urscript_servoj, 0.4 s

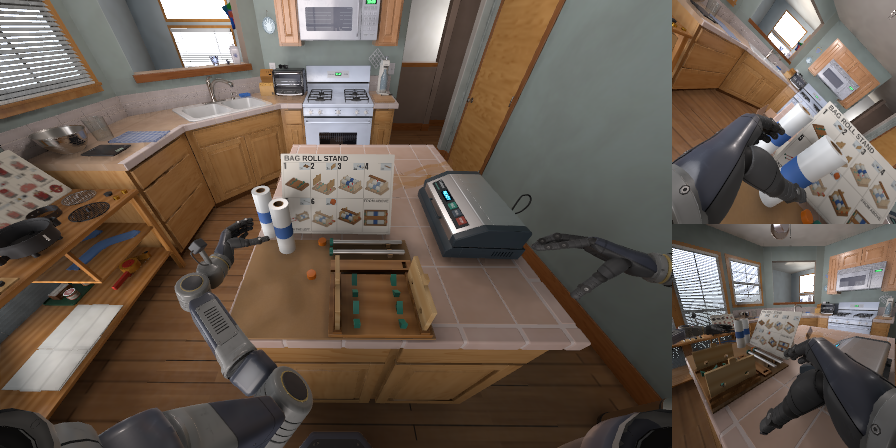R joints 74 72 -51 31 122 -110 -51, 429 -500 1123, -2 77 -64, 84 36 41, 96, tips 15 -12 123, 20 103 125, 4 106 125, -13 106 122, -29 104 102. L joints -36 33 80 91 46 -59 6, 620 243 1064, 66 -74 -14, -75 -67 0, 88, tips 15 5 125, 21 -98 125, 4 -98 125, -13 -99 122, -28 -99 105. Torso joints 663. Base. Head 0 41. Camera 117 -2 1532, 75 0 -66, 0 -100 0
servoj([1.2937, 1.2482, -0.8863, 0.5426, 2.1232, -1.9186, -0.8934]) # right
rq_move(0) # right
set_thumb([0.015, -0.012, 0.123]) # right
set_index([0.020, 0.103, 0.125]) # right
set_middle([0.004, 0.106, 0.125]) # right
set_ring([-0.013, 0.106, 0.122]) # right
set_little([-0.029, 0.104, 0.102]) # right
servoj([-0.6229, 0.5766, 1.4002, 1.5853, 0.8083, -1.0249, 0.1041]) # left
rq_move(20) # left
set_thumb([0.015, 0.005, 0.125]) # left
set_index([0.021, -0.098, 0.125]) # left
set_middle([0.004, -0.098, 0.125]) # left
set_ring([-0.013, -0.099, 0.122]) # left
set_little([-0.028, -0.099, 0.105]) # left
set_torso([0.663])
set_base([0.000, 0.000, 0.0000])
set_head([0.0009, 0.7214])

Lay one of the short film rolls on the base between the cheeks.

servoj([1.2921, 1.2483, -0.8867, 0.5395, 2.1227, -1.9187, -0.8956]) # right
set_index([0.021, 0.106, 0.124]) # right
set_middle([0.004, 0.107, 0.125]) # right
set_little([-0.028, 0.104, 0.102]) # right
servoj([-0.6721, 0.6141, 1.4057, 1.4860, 0.8086, -0.9157, 0.0286]) # left
set_thumb([0.016, 0.005, 0.124]) # left
set_ring([-0.013, -0.100, 0.122]) # left
set_base([0.000, 0.000, 0.0001])
set_head([0.0006, 0.7200])
